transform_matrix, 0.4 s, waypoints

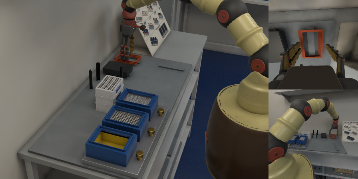R 594 -563 914, 0 0 -100, -25 -97 0, 99. Base. Camera 443 1133 1752, 5 -84 -53, -100 -8 3
matrix: 0.968 -0.252 0.000 0.594 -0.252 -0.968 0.004 -0.563 -0.001 -0.004 -1.000 0.914; gripper: 0.099
base: 0.000 0.000 0.000

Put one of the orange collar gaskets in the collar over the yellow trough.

matrix: 0.968 -0.252 0.001 0.594 -0.252 -0.968 0.004 -0.560 -0.001 -0.004 -1.000 0.915
